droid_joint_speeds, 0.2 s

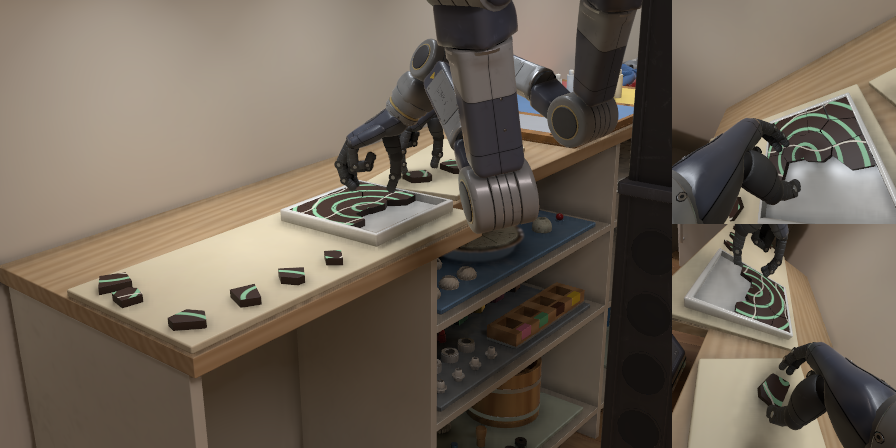R joints 29 23 -15 80 43 -92 -74, 484 -217 45, 1 2 -100, 42 91 2, 55, tips 15 12 124, 24 82 126, 7 82 126, -10 40 66, -21 39 60. L joints -91 12 50 104 -42 -90 54, 398 25 82, 2 0 -100, -92 -38 -2, 50, tips 15 -14 124, 24 -80 125, 7 -80 126, -10 -40 66, -22 -39 59. Torso joints 696. Base. Camera -543 1140 532, 64 -69 -34, -74 -67 -4

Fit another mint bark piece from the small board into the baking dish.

[0.00, 0.00, 0.00, 0.00, 0.00, 0.00, 0.00, 0.42, 0.000, 0.000, 0.000, 0.000, 0.000, 0.000, 0.000, 0.000, 0.000, 0.000, 0.000, 0.000, 0.000, 0.000, 0.000, 0.01, -0.49, 0.11, 0.43, 0.24, -0.32, 0.24, 0.49, 0.000, 0.000, 0.000, 0.000, 0.000, 0.000, 0.000, 0.000, 0.000, 0.000, 0.000, 0.000, 0.000, 0.000, 0.000, 0.000, 0.000, 0.000, 0.00]
